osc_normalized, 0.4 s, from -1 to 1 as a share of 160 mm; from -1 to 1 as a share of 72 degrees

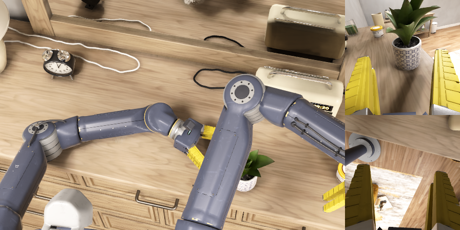R 267 -635 221, 0 0 -100, 0 -100 0, 110. L 449 -311 64, -41 -90 -13, -91 41 1, 110. Camera -275 -292 1593, 49 9 -87, 11 -99 -4

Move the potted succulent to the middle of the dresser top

[0.000, 0.000, 0.000, 0.000, 0.000, 0.000, -1.00, -0.194, -0.287, -0.061, -0.001, 0.000, -0.013, -1.00]
